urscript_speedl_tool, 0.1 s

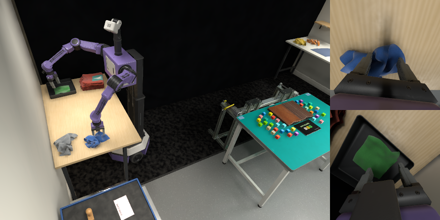R -967 1309 1802, 18 98 -2, -18 1 -98, 74. L -438 1388 1255, 0 100 0, 96 0 29, 70. Base. Camera 2219, 5 65 76, 100 -8 0

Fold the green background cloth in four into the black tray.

speedl(in_tool([-0.022, -0.001, 0.015, 0.21, 0.06, -0.64]), a=5) # right
rq_move(54) # right
speedl(in_tool([-0.001, 0.001, 0.017, 0.00, 0.00, 0.00]), a=5) # left
rq_move(65) # left
set_base([0.000, 0.000, 0.00])
